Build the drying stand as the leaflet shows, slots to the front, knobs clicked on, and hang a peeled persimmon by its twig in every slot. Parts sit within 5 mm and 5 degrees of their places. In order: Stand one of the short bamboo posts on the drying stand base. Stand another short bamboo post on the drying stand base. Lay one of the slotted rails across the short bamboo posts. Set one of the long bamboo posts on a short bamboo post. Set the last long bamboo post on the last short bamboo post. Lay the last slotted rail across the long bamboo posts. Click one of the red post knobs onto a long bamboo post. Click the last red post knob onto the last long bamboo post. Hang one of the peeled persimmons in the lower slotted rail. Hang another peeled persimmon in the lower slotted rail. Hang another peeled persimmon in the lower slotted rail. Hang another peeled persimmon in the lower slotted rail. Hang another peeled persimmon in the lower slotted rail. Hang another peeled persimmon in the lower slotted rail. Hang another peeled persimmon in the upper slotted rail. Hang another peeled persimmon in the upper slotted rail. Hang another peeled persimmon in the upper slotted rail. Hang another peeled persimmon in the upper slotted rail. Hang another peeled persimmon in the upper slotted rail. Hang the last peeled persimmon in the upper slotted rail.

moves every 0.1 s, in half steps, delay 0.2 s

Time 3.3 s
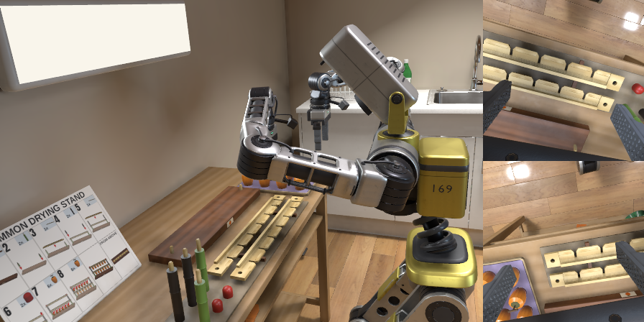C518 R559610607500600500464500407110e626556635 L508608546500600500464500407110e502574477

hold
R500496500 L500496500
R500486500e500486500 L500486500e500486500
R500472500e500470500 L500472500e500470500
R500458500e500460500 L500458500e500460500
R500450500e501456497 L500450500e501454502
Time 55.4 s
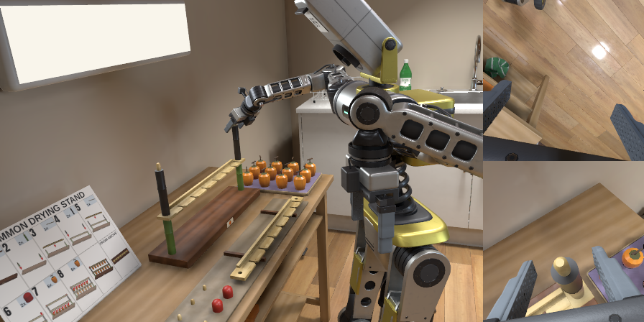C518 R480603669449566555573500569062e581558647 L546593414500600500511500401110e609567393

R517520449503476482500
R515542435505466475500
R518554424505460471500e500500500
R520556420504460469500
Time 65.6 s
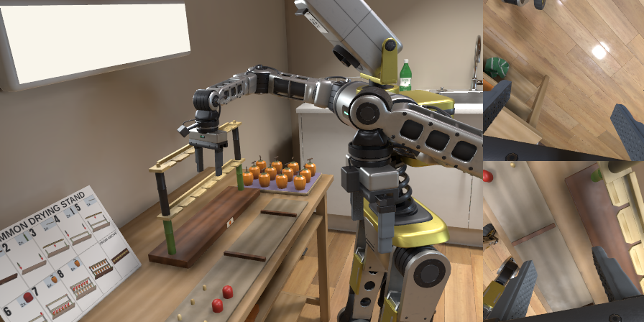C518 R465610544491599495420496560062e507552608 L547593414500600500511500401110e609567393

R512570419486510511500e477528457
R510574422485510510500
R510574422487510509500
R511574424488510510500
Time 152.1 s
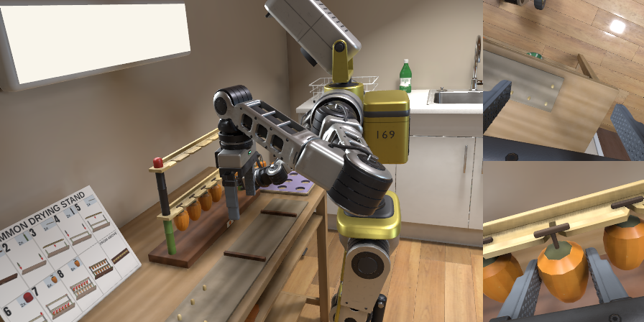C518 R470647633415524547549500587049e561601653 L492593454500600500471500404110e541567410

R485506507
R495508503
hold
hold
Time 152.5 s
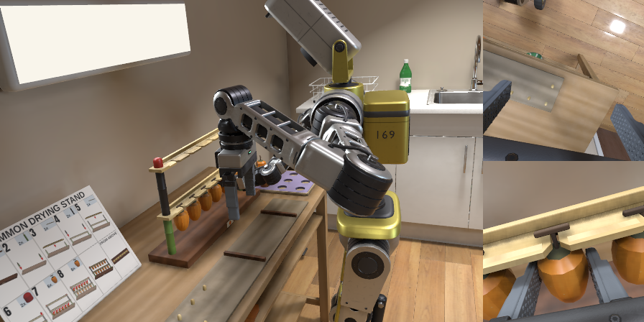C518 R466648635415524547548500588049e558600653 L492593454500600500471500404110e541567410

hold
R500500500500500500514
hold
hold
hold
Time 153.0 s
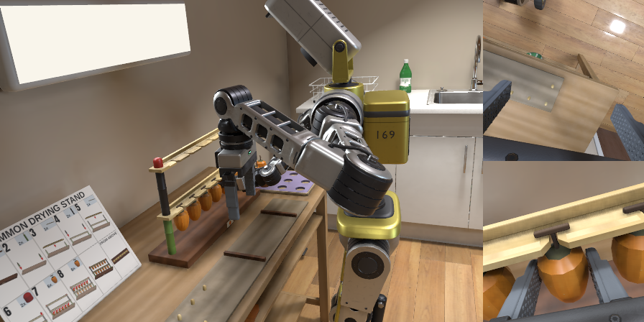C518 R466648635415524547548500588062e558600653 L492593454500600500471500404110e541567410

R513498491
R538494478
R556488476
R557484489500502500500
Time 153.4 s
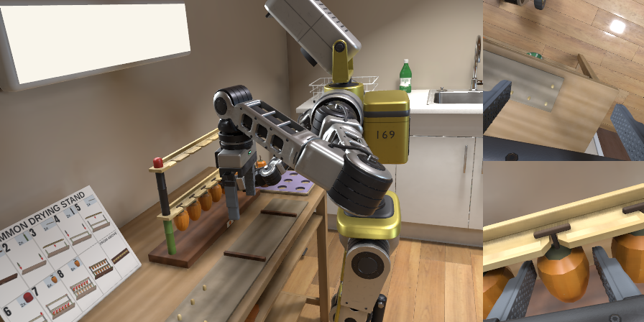C518 R467648634415524547548500588063e559600653 L492593454500600500471500404110e541567410

R551482517500504500500
R544476550500506500500
R540472574500506500500
R542474584500508500500
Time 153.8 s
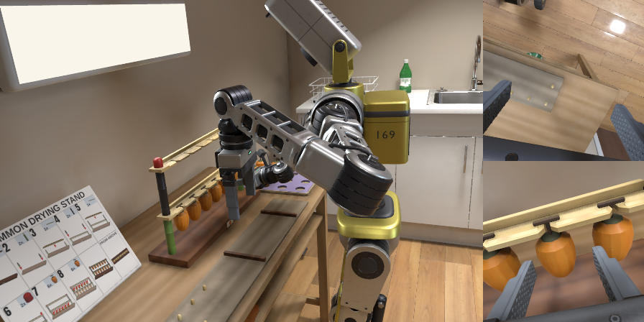C518 R480644634416524549550500587063e569596657 L492593454500600500471500404110e541567410

R546484589500508500500
R547498591500508500500
R546510594500508500500
R545520592500508500500
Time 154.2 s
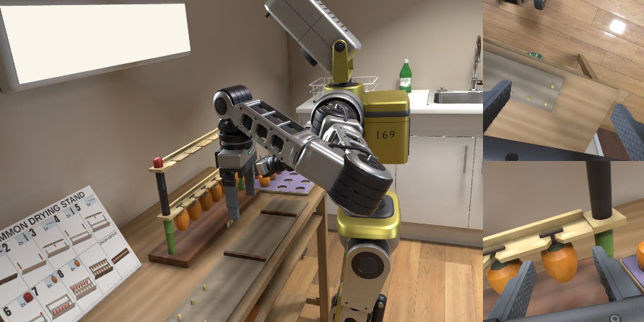C518 R489640653419525553555500584063e581584662 L492593454500600500471500404110e541567410

R546528589500510500500
R544532586500510500500
R540534577500508500500
R532530560500506500500
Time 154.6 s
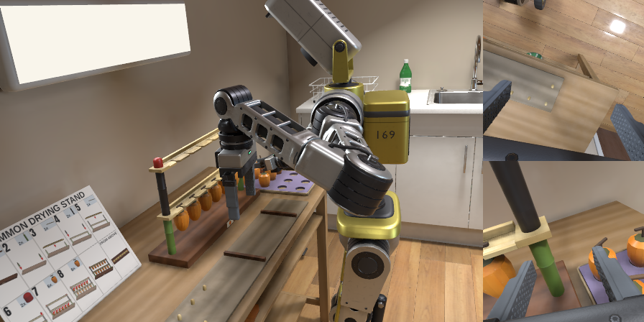C518 R498644670422524557559500580063e586579663 L492593454500600500471500404110e541567410

R520520539502504499500
R509508518
hold
hold
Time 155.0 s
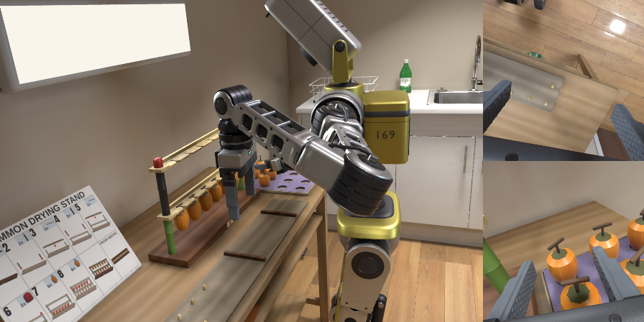C518 R505650683425524561563500578063e588579663 L492593454500600500471500404110e541567410

hold
hold
hold
R499500498
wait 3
R502524499500500500497e486510500
R503548501
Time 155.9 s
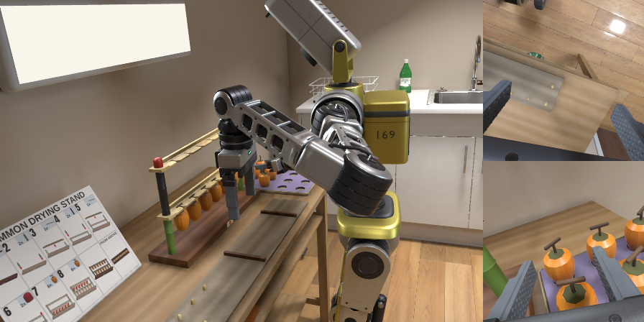C518 R505650684425524561563500578063e588579663 L492593454500600500471500404110e541567410

R501552502
R504552502
R502546499
R502540499
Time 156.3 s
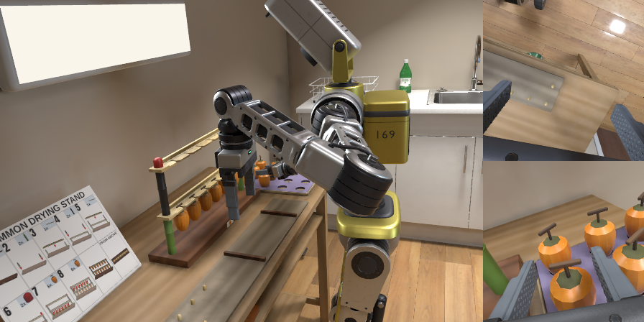C518 R505659684425524561563500578060e583586661 L492593454500600500471500404110e541567410

R500524500500500500503
hold
R500500500498500501497
hold
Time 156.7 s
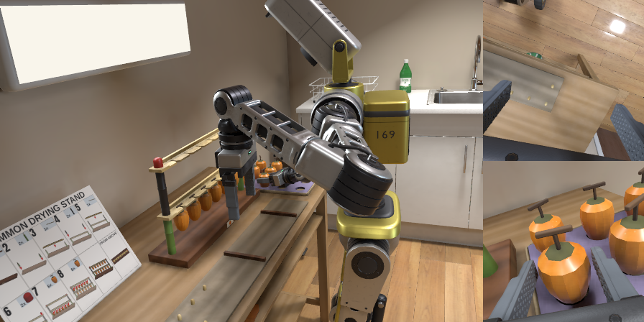C518 R506666684425524561563500578063e581590660 L492593454500600500471500404110e541567410

R500500500500500500496
hold
hold
R500500500500500500497
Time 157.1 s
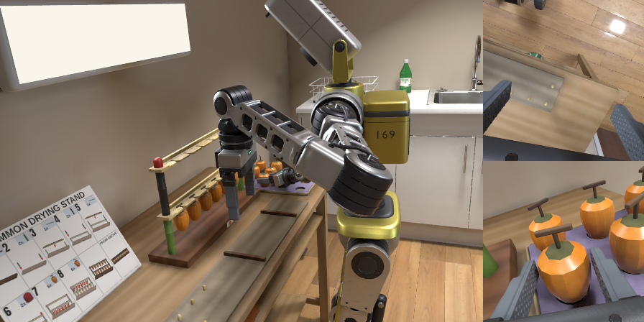C518 R506666684424524561563500578058e581590660 L492593454500600500471500404110e541567410

hold
R500500500500500500497
hold
R500500500500500500497
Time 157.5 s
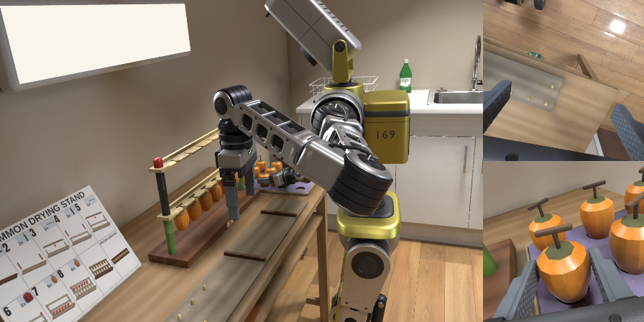C518 R506666684424524561563500578055e581590660 L492593454500600500471500404110e541567410

hold
R498486497500500500497
R496464491
R486450471500498500497
R473454444500496500500
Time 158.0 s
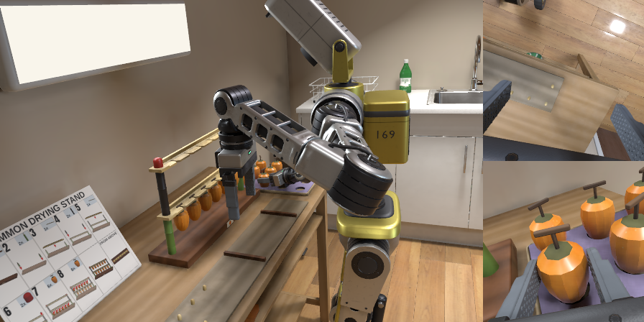C518 R506665683424524561563500578050e581589660 L492593454500600500471500404110e541567410

R462458422500496500497
R458458413500494500500
R458458408500494500500
R458458408501494502497
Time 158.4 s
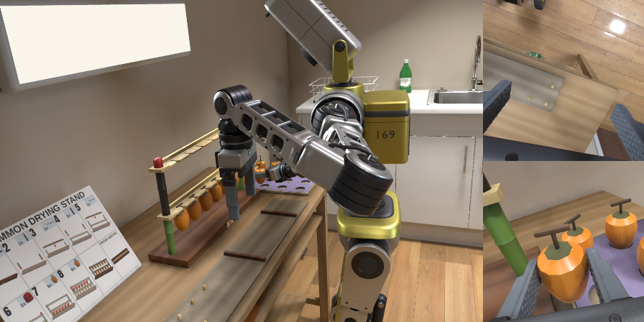C518 R499654670423525559561500579049e582586661 L492593454500600500471500404110e541567410

R455458408501494502500e462520493
R456458409500494500500
R458458408500494500500
R458458408500494500500
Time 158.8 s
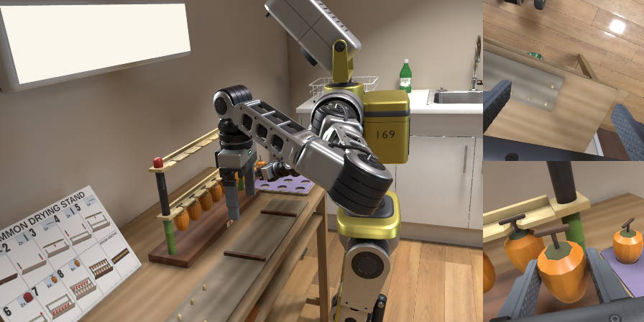C518 R490645650421524556557500582049e575590660 L492593454500600500471500404110e541567410

R457458407500494500500
R455458408
R456458409501494502500e429532467
R458458408
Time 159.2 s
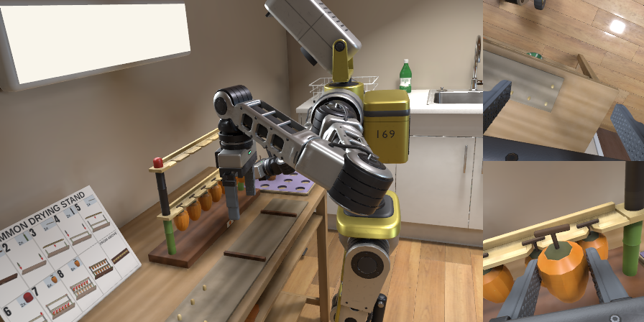C518 R481636630418525552554500584049e563598655 L492593454500600500471500404110e541567410

R458458408500494500500
R458458408498494501500
R458458408498494501500
R458458408500494500500
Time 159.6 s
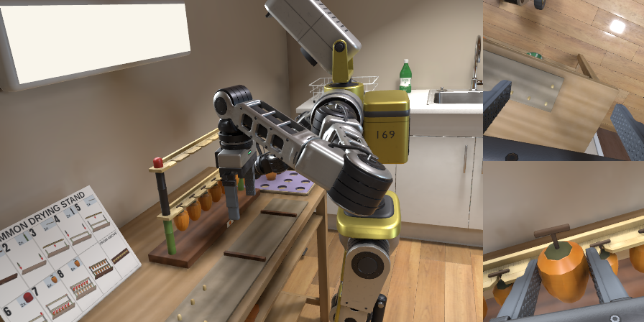C518 R472628613417524550551500586049e551603648 L492593454500600500471500404110e541567410

R458458408500494500500
R458458408501494502500
R457458407501494502500e431494426
R457458407500494500500
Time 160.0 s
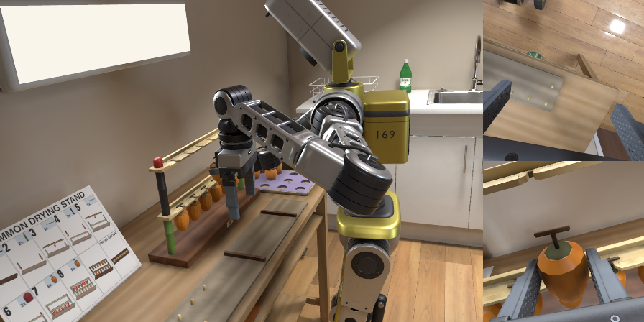C518 R462618590414525546547500588049e532608631 L492593454500600500471500404110e541567410

R458458408500494500500
R460458409500492500500
R464462418
R469468434498496501500
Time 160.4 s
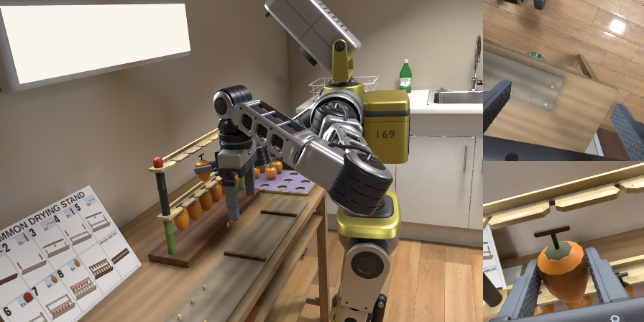C518 R453609570413524542543500590049e519605614 L492593454500600500471500404110e541567410

R481480455498496501500
R491490479
hold
hold
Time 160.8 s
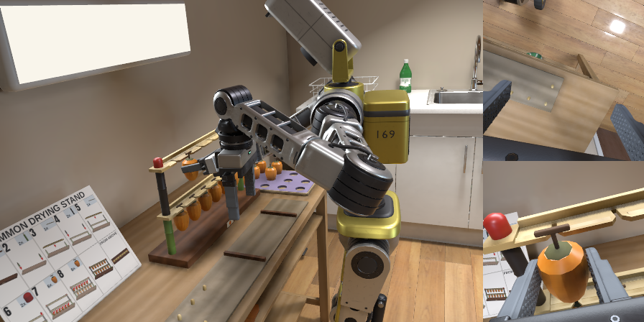C518 R447603558412524540541500591049e515602605 L492593453500600500471500404110e541567410

hold
R501520502
R496536505
R474528515
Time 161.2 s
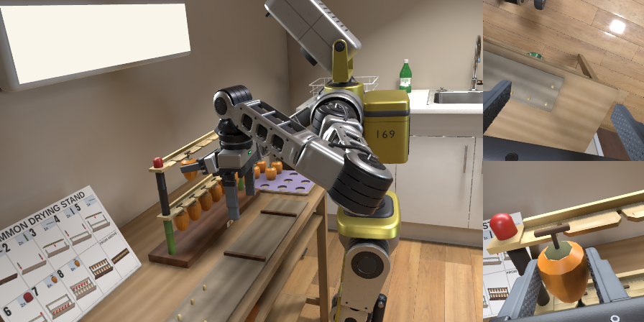C518 R447603557411524539541501591049e514602604 L492593454500600500471500404110e541567410

R452510521
R450502523
R463500517
R473500513500500500500
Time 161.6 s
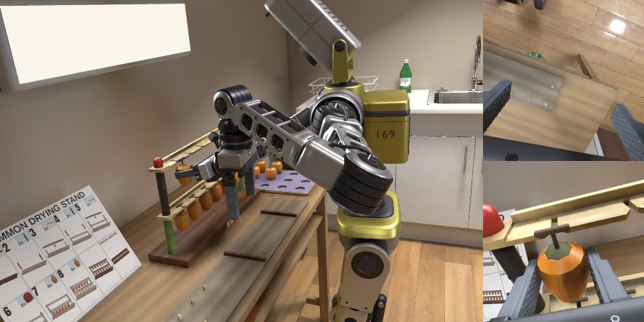C518 R439608561411524540541500591049e515602606 L492593454500600500471500404110e541567410

R478502510
R487504506
R494506502
hold
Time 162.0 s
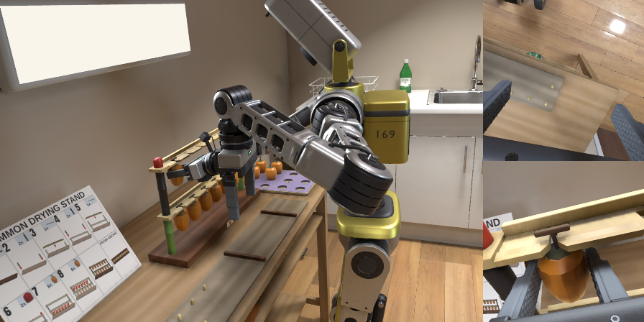C518 R434609564411524540541500591049e515601606 L492593454500600500471500404110e541567410

hold
R502500499
hold
R500500500500500500513
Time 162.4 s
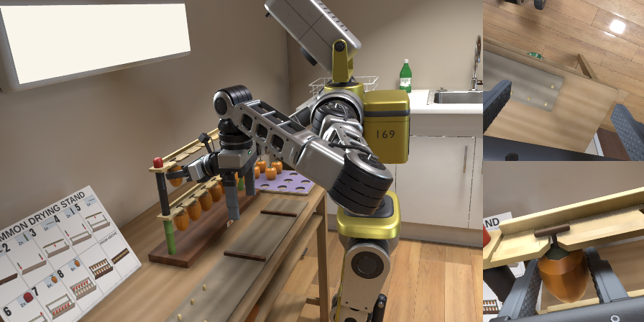C518 R434609564411524540541500591049e515602606 L492593454500600500471500404110e541567410

hold
hold
hold
R505500497
R529496486
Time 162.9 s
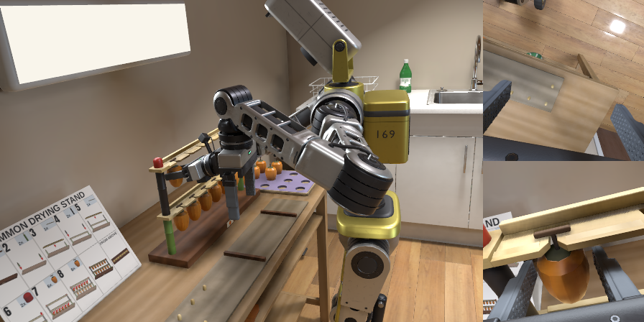C518 R434609564411524540541500591062e515602606 L492593454500600500471500404110e541567410

R557492478
R563494488
R555502512
R547514548502498499500
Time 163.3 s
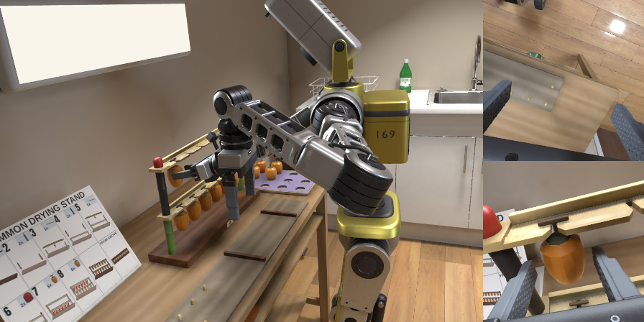C518 R444608560411524539541500591062e516604607 L492593453500600500471500404110e541567410

R543524577502496499500
R542526592500494500500
R543526593500494500500
R545528595500496500500e569488600
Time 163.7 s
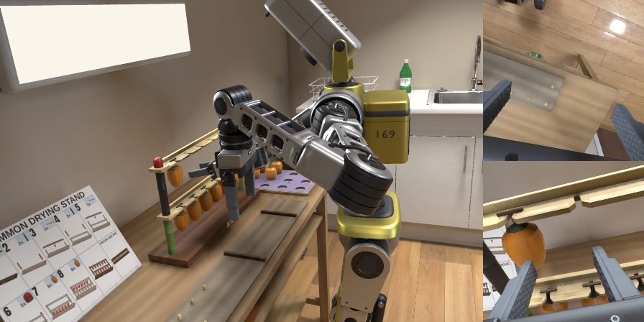C518 R452612572410524537538500592062e521606617 L492593454500600500471500404110e541567410

R543530596500496500500
R543530596500494500500
R545528595500494500500
R545526595500494500500
